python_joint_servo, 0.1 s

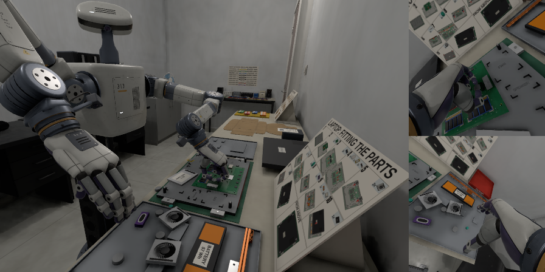R joints -4 147 -33 128 32 1 102, 413 -428 150, 0 0 -100, 100 0 0, 96, tips 15 -12 123, 21 106 124, 4 106 125, -13 107 122, -28 104 102. L joints 79 12 -97 101 39 -86 96, 522 -55 11, 2 1 -100, -100 -2 -2, 7, tips 18 -31 107, 19 -61 108, 7 -44 64, -10 -42 58, -21 -41 52. Torso joints 628. Base. Camera 693 -665 380, -32 90 -30, 94 34 3
right.servo_j([-0.068, 2.558, -0.584, 2.237, 0.560, 0.021, 1.781])
right.gripper.move(0.096)
right.move_thumb(0.015, -0.012, 0.123)
right.move_index(0.021, 0.106, 0.124)
right.move_middle(0.004, 0.106, 0.125)
right.move_ring(-0.013, 0.107, 0.122)
right.move_little(-0.028, 0.104, 0.102)
left.servo_j([1.373, 0.205, -1.693, 1.768, 0.682, -1.503, 1.667])
left.gripper.move(0.007)
left.move_thumb(0.018, -0.031, 0.107)
left.move_index(0.019, -0.061, 0.108)
left.move_middle(0.007, -0.044, 0.064)
left.move_ring(-0.010, -0.042, 0.058)
left.move_little(-0.021, -0.041, 0.052)
torso.move(0.628)
base.move(0.000, 0.000, 0.000)

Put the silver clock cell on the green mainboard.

right.servo_j([-0.066, 2.557, -0.585, 2.237, 0.559, 0.022, 1.780])
left.servo_j([1.363, 0.201, -1.699, 1.760, 0.669, -1.496, 1.671])
left.gripper.move(0.000)
left.move_thumb(0.018, -0.034, 0.105)
left.move_index(0.019, -0.056, 0.105)
left.move_ring(-0.010, -0.041, 0.058)
